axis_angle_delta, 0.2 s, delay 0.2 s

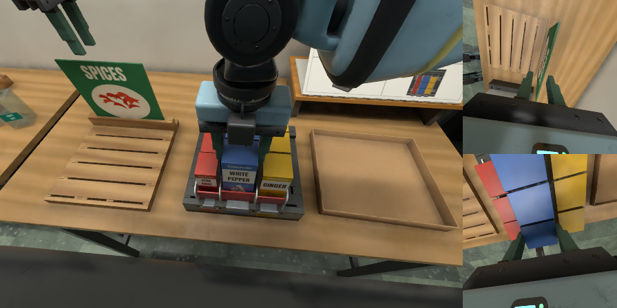R 389 6 1008, 0 0 -100, -1 -100 0, 59. L 574 333 1087, 0 0 -100, 100 0 0, 28. Base. Camera 195 6 1277, 58 5 -81, 8 -100 0

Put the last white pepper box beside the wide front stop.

right position: -0.1 0.0 0.0; gripper: 7.4
left position: 0.0 0.0 0.0
base: 0.0 0.0 0.0
